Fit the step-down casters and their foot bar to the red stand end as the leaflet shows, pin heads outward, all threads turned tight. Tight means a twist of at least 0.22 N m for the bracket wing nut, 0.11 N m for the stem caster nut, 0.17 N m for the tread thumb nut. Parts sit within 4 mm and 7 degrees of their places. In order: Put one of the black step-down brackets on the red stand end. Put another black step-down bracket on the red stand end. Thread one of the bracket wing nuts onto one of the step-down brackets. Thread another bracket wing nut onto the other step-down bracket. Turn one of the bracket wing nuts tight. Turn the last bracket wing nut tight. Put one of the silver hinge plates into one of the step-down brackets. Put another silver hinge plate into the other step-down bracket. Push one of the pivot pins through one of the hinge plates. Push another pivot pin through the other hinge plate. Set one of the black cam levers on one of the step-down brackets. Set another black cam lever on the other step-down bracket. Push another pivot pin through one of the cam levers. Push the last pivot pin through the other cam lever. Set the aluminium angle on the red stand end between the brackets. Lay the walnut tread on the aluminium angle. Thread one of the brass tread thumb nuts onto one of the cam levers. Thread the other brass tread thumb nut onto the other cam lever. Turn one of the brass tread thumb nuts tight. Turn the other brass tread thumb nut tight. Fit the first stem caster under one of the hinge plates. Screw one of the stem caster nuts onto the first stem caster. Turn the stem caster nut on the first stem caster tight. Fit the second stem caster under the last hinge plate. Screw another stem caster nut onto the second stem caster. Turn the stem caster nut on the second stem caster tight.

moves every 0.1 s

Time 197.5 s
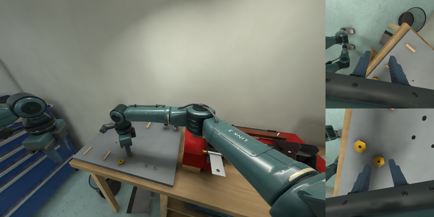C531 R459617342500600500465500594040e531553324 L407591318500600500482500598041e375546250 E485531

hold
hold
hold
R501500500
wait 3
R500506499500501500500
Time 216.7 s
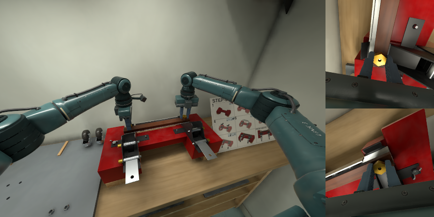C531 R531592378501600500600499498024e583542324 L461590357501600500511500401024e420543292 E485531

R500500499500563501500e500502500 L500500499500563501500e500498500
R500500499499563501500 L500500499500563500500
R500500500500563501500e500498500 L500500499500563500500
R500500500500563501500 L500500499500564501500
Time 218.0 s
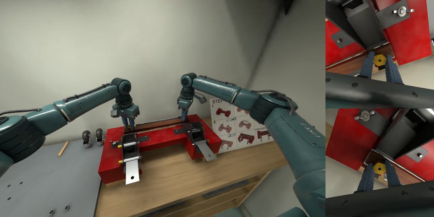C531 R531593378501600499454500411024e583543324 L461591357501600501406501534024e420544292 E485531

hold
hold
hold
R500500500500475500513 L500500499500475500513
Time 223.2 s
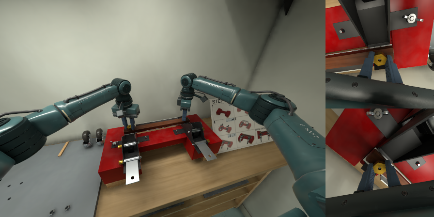C531 R531594378501600499467500406024e583544324 L461591357501600501402501521024e421545292 E485531

R500500500500516500500 L500500499500516501500
hold
hold
hold
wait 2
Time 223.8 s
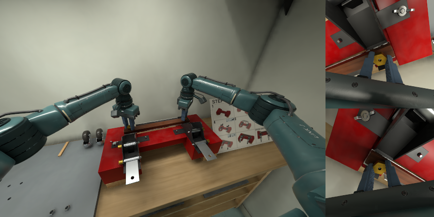C531 R531594378501600499454500411024e583544324 L461591357501600501406501535024e421545292 E485531

R501500500
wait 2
R501500500501475500513e502497500 L500500499500475500513e499498500
R501500500501450500500 L500500499500450500500
R501500500500438500500 L500500499500437500500
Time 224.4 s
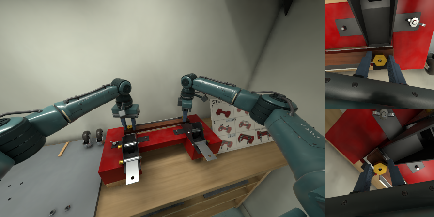C531 R532594378501600500497500400037e584544324 L461592357501600501400501491037e420545292 E485531

R500500500500437500500e500499500 L500500500500436500500e500500501
R499500500500437500500 L500500500500437500500
R499500499500437500500 L499500500500437500500
R500500499500437499500e499497500 L500500500500437500500
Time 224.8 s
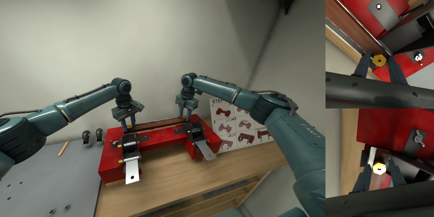C531 R532593378500600500576499435037e584544324 L461591357501600501446501416037e420545292 E485531

R500500500500437499500 L500500500500437500500
R500500500500437500500 L500500500500437500500e501498501
R500501500500437500500 L500500500500437500500
R500500500501437500500 L499500500500437500500
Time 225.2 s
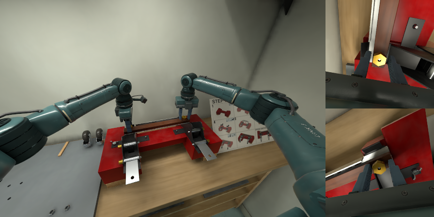C531 R532593378501600500598499520037e583543324 L461591357501600501532500405037e421545292 E485531

R500500500501437500500e500498500 L500500500500437499500
R500500500500437500500 L500500500500437500500
R500500500500438499500 L500500500500437500500
R500500500500438499500 L500500500500438500500e501500501
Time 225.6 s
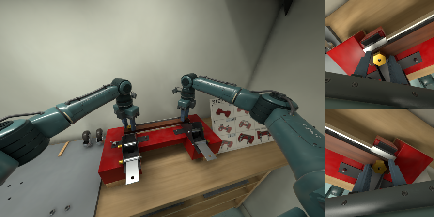C531 R532594378501600500546500589037e584543324 L461592357501600500594499466037e421547293 E485531

R500500500500437500500 L500500500500438500500
R500500500500437500500e501498499 L500499500501437500500
R500500500501437500500 L500500500501437500500
R500500500501436500500 L500500500500436500500
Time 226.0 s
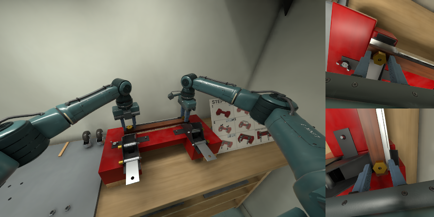C531 R532594378500600500459500591037e584544324 L461592357500600501585499552037e421547293 E485531

R500501500500437500500 L500501500500437499500
R500500500500437499500e500497500 L500500500500437500500e499501499
R500499500501437499500 L500500500500437500500
R500499500501437500500 L500499500500437500500
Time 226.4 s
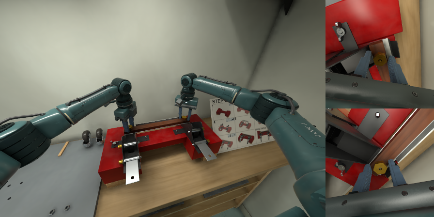C531 R532593378501600500403501525037e584543324 L461591357501600500512500599037e422548293 E485531

R500500501500445500463 L501500500501445500463
R500500501500487500500e500498500 L500500500501487500500e499499501
R500500500500532500500 L500501500500532500500
R501500500500558500500 L500500499499557500500
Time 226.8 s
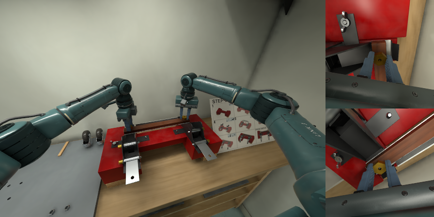C531 R532593378501600500403501524025e584543324 L461591357501600501511499599025e421548293 E485531

R500500500500563501500 L500500499500563500500
R500500500500563501500e501499500 L500500500500564500500e499494501
R500500500500563501500 L500500500499563500500
R500500500500563500500 L500500500499563500500
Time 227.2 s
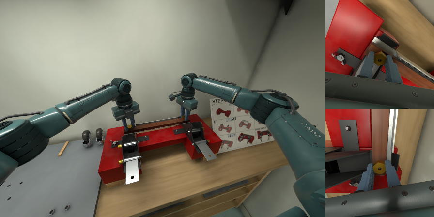C531 R532593378501600500459500591024e584543324 L461591357501600501585499553025e421547293 E485531

R500500500500563501500e501501500 L500500500500563501500
R500500500500563501500 L500500500500563501500
R500500500500563501500 L500500500500563500500
R500500500500563501500e501499500 L500500500500563500500e500502500
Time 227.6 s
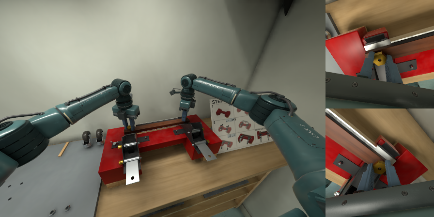C531 R532594378501600500545500589024e583544324 L461592357502600501594499467024e421547292 E485531

R500500500500563501500 L500500500500563501500e500498500
R500500500500563501500 L500500500500563501500
R500500500500563501500 L500500499500563501500
R500500500500563501500e501499500 L500500499500563500500e499500500
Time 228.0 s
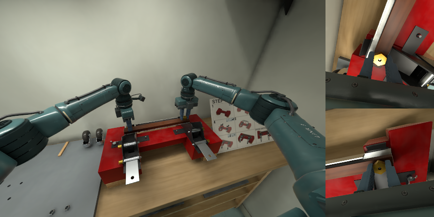C531 R532594377501600500598499520024e584544324 L461591357501600500532500405025e421546292 E485531

R500500500500563501500 L500500499500563500500e499497500
R500500500500563501500 L500500499500563501500
R500500500500563501500 L500500499500563501500
R500500500500563501500 L500500499500563501500
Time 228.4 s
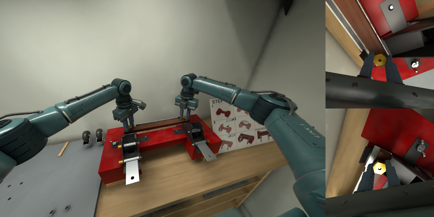C531 R532594377501600499577499436024e583544324 L461592357501600501446501416024e421546292 E485531

R500500500500563501500e502500500 L500500499500563500500e499497500
R500500500500563501500 L500500499500564500500
R500500500500563501500 L500500499500564501500
R500500500500563500500e502500500 L501500499500563501500
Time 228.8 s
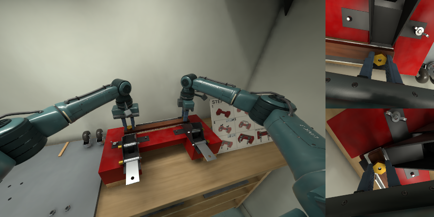C531 R532594378501600499498499400024e583544324 L461592357501600501400501490024e421545292 E485531

R500500500500560500500 L500500499500559500500
R500500500500538500500 L500500499500538500500
R500500500501515501500
hold
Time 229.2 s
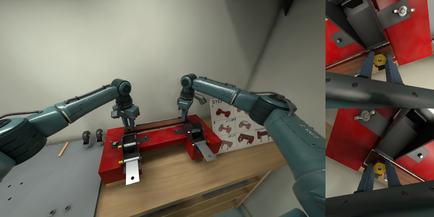C531 R532594378501600500454500411025e583544324 L461592357501600501406501534024e421545292 E485531

R500500500500500500500
hold
hold
R500500500500475500513 L500500499500475500513e500498501
R500500500500450500500 L500500499500450500500
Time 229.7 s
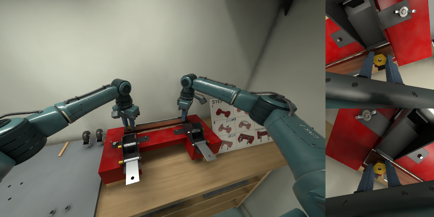C531 R532594378501600500465500406026e583544324 L461592357501600501403501523030e420545292 E485531

R500500500500438500500e501498500 L500500500500438500500
R500500500500437500500 L500500500500437500500
R500500500501437500500 L500500500500437500500e501500501
R500500499501437499500e501500499 L500500500500437500500
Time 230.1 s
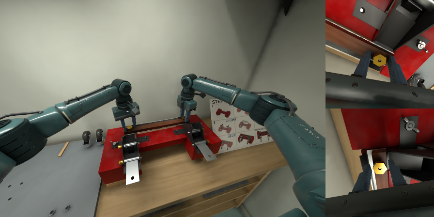C531 R532594378500600500551500414037e584544324 L461592357501600501421501439037e421545292 E485531

R500499500501437499500 L500500500500437500500
R500499500500437500500 L500500500500437500500
R500501500500437500500e500499501 L500500500500437500500e501500501
R500501500500437499500 L500500500500437500500
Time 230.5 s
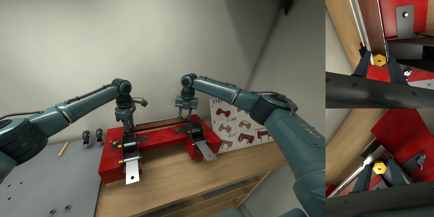C531 R532594378500600500599500485037e584544324 L461592357501600500498500400037e421546292 E485531

R500499500500437499500 L500499500500436500500
R500500500500437499500e500499499 L500501499500437500500
R500500500500437500500 L500500500500437500500e500499500
R500500500500437500500 L500500500500437500500
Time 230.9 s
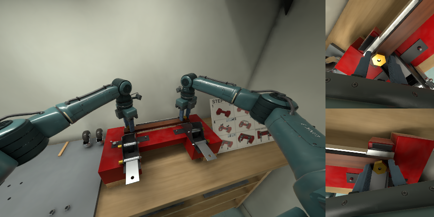C531 R532593378501600500573500569037e583543324 L461592357500600500577500437037e421546293 E485531

R500500500500437500500e501500499 L500499500501437499500
R500500500501437500500 L500500500501437500500
R500501500501437499500 L500500500500437500500
R500501500501437499500e500498499 L500501500500437500500
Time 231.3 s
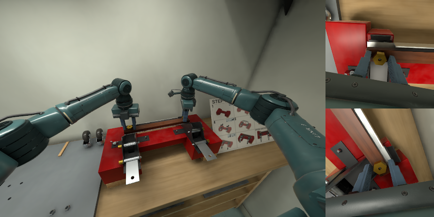C531 R532594378501600500492500600037e584544324 L461592357501600500598499521037e421547293 E485531

R500500500500437500500 L500500500500437499500
R500499500500437500500 L500500500500437499500e500502500
R500500500500437500500 L500500500500437500500
R500500500501437499500 L500500500500437500500
